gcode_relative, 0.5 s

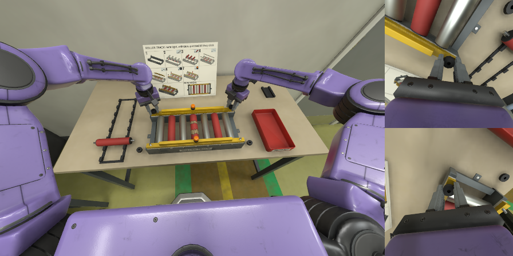R 570 -243 103, 0 0 -100, -81 -59 0, 25. L 567 168 103, 0 0 -100, -36 93 0, 27. Base. Head -4 57. Camera 120 -5 613, 54 -3 -84, -6 -100 0

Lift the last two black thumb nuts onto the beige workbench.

T1 G91 G1 X0.3 Y0.1 Z1.1 A-0.1 B0.1 C57.7 S0.1
T2 G91 G1 X-1.0 Y-0.4 Z1.3 A0.3 B-0.2 C57.5 S0.3
